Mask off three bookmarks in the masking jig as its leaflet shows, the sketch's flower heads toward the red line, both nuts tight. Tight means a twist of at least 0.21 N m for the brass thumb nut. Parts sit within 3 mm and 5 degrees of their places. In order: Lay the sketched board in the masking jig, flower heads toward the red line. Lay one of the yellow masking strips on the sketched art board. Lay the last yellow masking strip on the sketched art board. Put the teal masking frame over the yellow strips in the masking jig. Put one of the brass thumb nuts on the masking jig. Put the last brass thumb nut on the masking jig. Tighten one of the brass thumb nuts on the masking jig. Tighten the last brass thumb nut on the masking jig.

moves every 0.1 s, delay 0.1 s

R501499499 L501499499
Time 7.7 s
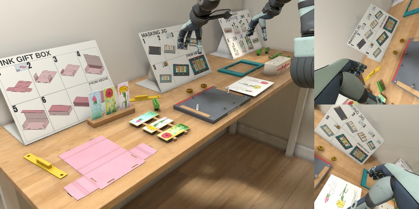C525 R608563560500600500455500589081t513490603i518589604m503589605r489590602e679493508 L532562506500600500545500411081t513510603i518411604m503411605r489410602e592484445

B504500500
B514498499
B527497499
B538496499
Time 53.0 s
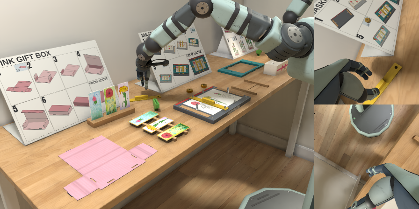C525 R684601601583537542467593483081t512490603i520589604m505590605r492534555e676497576 L486613546501600500524500403030t513482604i520440605m505440605r492466555e539522493

L491500503
hold
L501498499
hold
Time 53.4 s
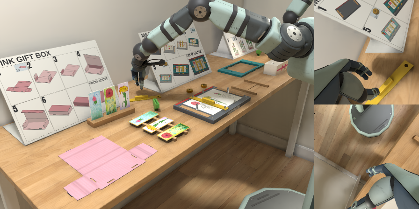C525 R684601601583537542467593483081t512490603i520589604m505590605r492534555e676497576 L482614547500600500529500404030t513482604i520440605m505440605r492466555e538526494

L502500499t500502500i500498500m500498500
L502507499
L503515498
L503521497
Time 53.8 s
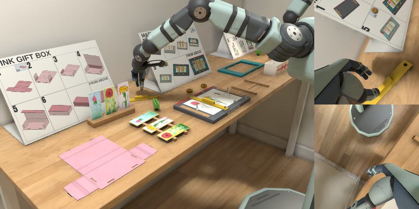C525 R684601601583537541466593483081t512490603i520589604m505590605r492534555e676497576 L482616547500600500529500404033t513483604i520438605m505438605r492466555e537526494

L503522498
L503522499
L502518500
L501511499
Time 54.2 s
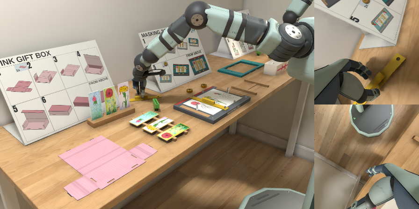C525 R684601601583537542467593483081t512490603i520589604m505590605r492534555e676497576 L483625547500600500529500404033t513484604i520438605m505438605r492466555e536532496

hold
hold
hold
hold
hold
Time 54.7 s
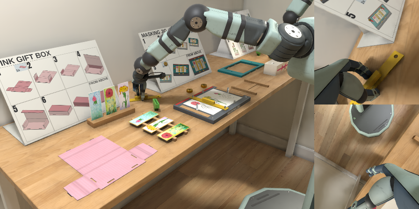C525 R684601601583537541467593483081t512490603i520589604m505590605r492534555e676497576 L483627546500600500529500404033t513484604i520438605m505438605r492466555e535534496

L502498500
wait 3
Lt500496500i500503500m500503500
Lt500494500i500504500m500505500
Li500504500m500505500
Lt500495500i500504500m500505500
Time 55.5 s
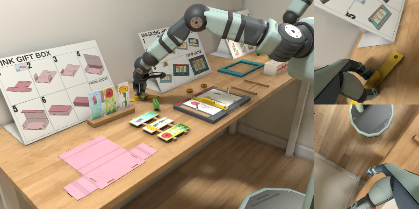C525 R684601601583537541467593483081t512490603i520589604m505590605r492534555e676497576 L483627547500600500529500404028t513481604i520440605m505440605r492466555e535534496

Lt500496500i500504500m500505500
Lt500496500i500504500m500505500
Lt500496500i500504500m500505500
Lt500496500i500505500m500505500
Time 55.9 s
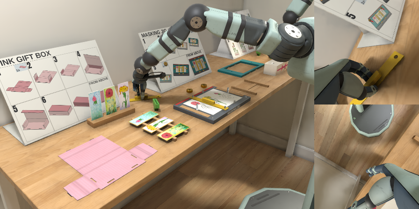C525 R684601601583537541467593483081t512490603i520589604m505590605r492534555e676497576 L483627547500600500529500404017t513475604i520445605m505446605r492466555e535534496

Lt500496500i500505500m500505500
Lt500496500i500505500m500505500
Lt500501500i500505500m500500499
Lt500498499i500502500m500501499
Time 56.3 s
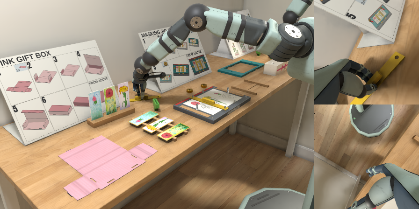C525 R684601601583537541467593483081t512490603i520589604m505590605r492534555e676497576 L483627547500600500529500404010t513473605i520450605m505451606r492466555e535534496

Lt501490497i499503499m500505498
Lt502481493i498506497m500509496r500500498
Lt502476491i498509496m499511495
Lt502478491r500500497
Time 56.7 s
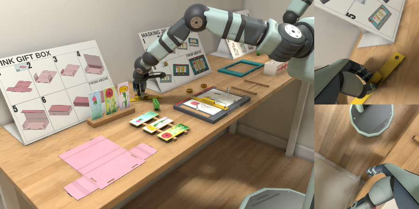C525 R684601601583537541467593483081t512490603i520589604m505590605r492534555e676497576 L483627547500600500529500404007t513471604i520452605m506452605r492466554e535534496

hold
Lr500500498
Lr500500498
hold
Lt502479492r500500498
L501496499
L501492499r500499498
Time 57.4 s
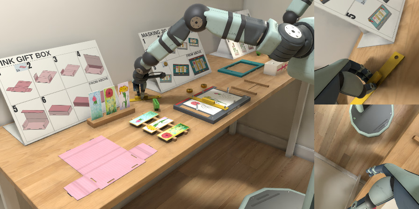C525 R684601601583537541467593483081t512490603i520589604m505590605r492534555e676497576 L483627547500600500529500404007t513471604i520452605m504452605r492466550e535534496

L502485499
L502478499
L502474500r500499499
L502476500
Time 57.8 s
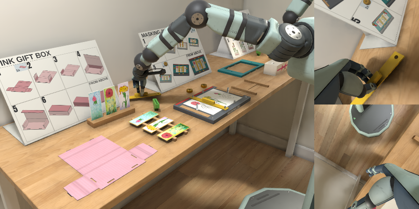C525 R684601601583537541467593483081t512490603i520589604m505590605r492534555e676497576 L483622546500600500529500404007t513471604i520452605m504452605r492465548e536530495

L502481499
L502487499
L501491499
hold
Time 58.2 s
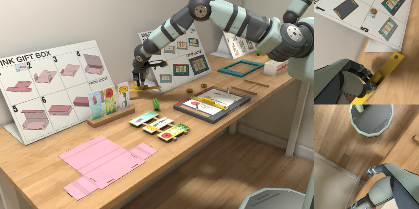C525 R684601601583537541467593483081t512490603i520589604m505590605r492534555e676497576 L483614546500600500529500404007t513471604i520452605m504452605r492464548e538525494

hold
hold
L517498499500505500500
L533498497500511500500
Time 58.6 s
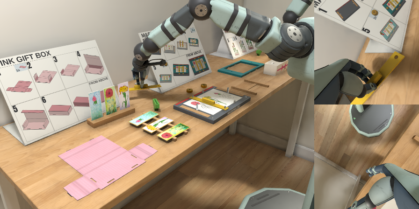C525 R684601601583537541467593483081t512490603i520589604m505590605r492534555e676497576 L483613546500600500529500404007t513471604i520452605m504452605r492464548e538524494

L548497495500517500500e509481494
L557498494500520500500e510480495
L561499494500521500500e511480499
L560499494500521500500
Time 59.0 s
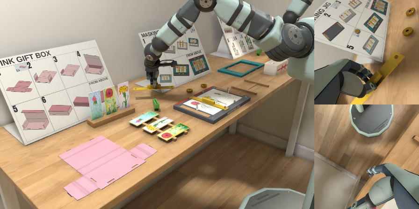C525 R684601601583537541467593483081t512490603i520589604m505590605r492534555e676497576 L497613545500600500511500401007t513471604i520452605m504452605r492464548e542516492

L560499495500522500500
L560498495500522500500
L559498494500522499500
L560498494500521499500
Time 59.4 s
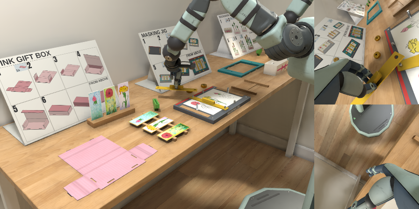C525 R684601601583537541467593483081t512490603i520589604m505590605r492534555e676497576 L522613542499600500481500402007t513471604i520452605m504452605r492464548e547508494

L560499494500521500500
L560498495500521500500
L560498496500522499500
L557499497500521499500
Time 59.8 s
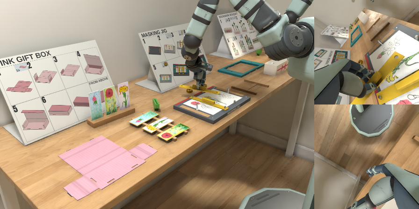C525 R684601601583537541467593483081t512490603i520589604m505590605r492534555e676497576 L550612540499600500449500414007t513471604i520452605m504452605r492464548e553502499

L542506497500515500500
L524513498500508500500
L510513499
L503509499500501499500
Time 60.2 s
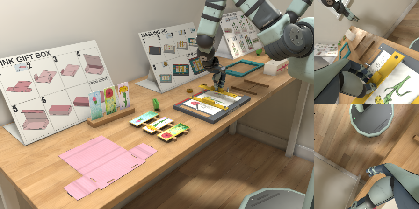C525 R684601601583538541466593483081t512490603i520589604m505590605r492534555e676497576 L567615539500600501431500428007t513471604i520452605m504452605r492464548e556502506

L501504499
hold
hold
L502500499501500500500
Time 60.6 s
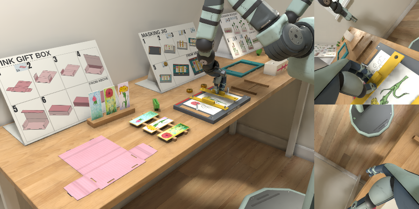C525 R684601601583537542467593483081t512490603i520589604m505590605r492534555e676497576 L568618539501600501430501428007t513471604i520452605m504452605r492464548e554504507

L502501499
L502503499
L501505500t501480492i498510496m500512494r500499499
L501509500
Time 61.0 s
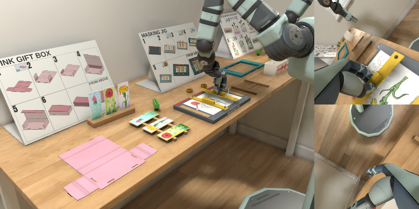C525 R684601601583537541467593483081t512490603i520589604m505590605r492534555e676497576 L568618539501600501430502428007t513471604i520452605m504452605r492464548e553505507

L501511500
L501507500
hold
hold
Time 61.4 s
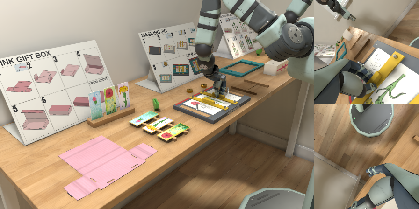C525 R684601601583537541467593483081t512490603i520589604m505590605r492534555e676497576 L568622539501600501430502428007t513471604i520452605m505452605r492464547e551508508

L501500499t501484494i498507497m499508496
Lt500495498i499502499m500503498
Lt500501500i500499500m500499500
hold
Lt500501500i500499500m500499500
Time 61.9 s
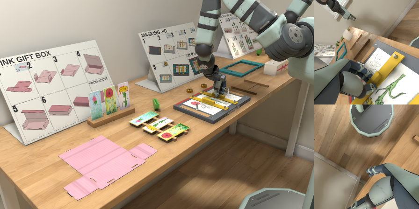C525 R684601601583537541467593483081t512490603i520589604m505590605r492534555e676497576 L568622539501600501430502428009t513473605i520450605m506451605r492464547e551508508

Li500499500m500499500
Lt500503500i500497500m500497500
Lt500506500i500493500m500492500r500501502
Lt500508500i500488500m500489500r500502505
Lt500506500i500491500r500502506
Li500496500m500496500r500502505
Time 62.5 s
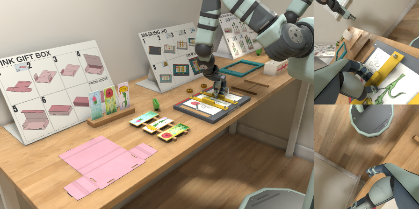C525 R684601601583537541467593483081t512490603i520589604m505590605r492534555e676497576 L568622539501600501430502428019t513477605i520445605m505445605r492464548e551509508

Lr500501504
L501498500i500501500m500501500
L501489500
L502479500
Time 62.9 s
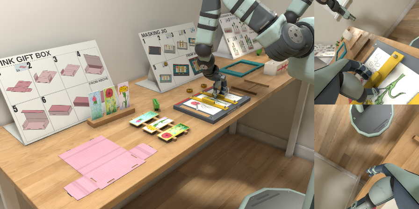C525 R684601601583537541467593483081t512490603i520589604m505590605r492534555e676497576 L568622539501600501430502428030t512481605i520439605m505439605r492467555e551508508

L505469506
L508465516
L514475534
L520489551
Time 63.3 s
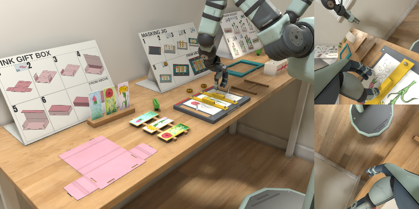C525 R684601601583537542467593483081t512490603i520589604m505590605r492534555e676497576 L569611542501600502430502428029t512482605i520440605m505440605r492467555e559499506

L523500559
L524503562
L525504561500499501500
L526504561
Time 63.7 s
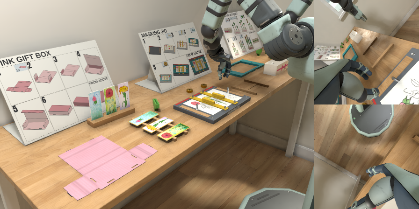C525 R684601601583537541467593483081t512490603i520589604m505590605r492534555e676497576 L578609565501600501430501429029t512482605i520440605m505440605r492467555e565500519

L525504561
L524504561
L523505560
L523505559500499500500
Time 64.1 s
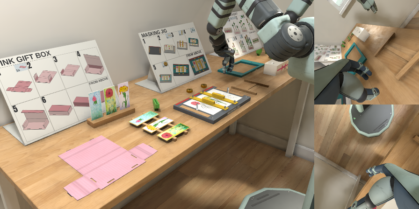C525 R684601601583538542466593483081t512490603i520589604m505590605r492534555e676497576 L588611591500600500431500428029t512482605i520440605m505440605r492467555e573507534

L523504559
L523503557
L521503552
L518503543
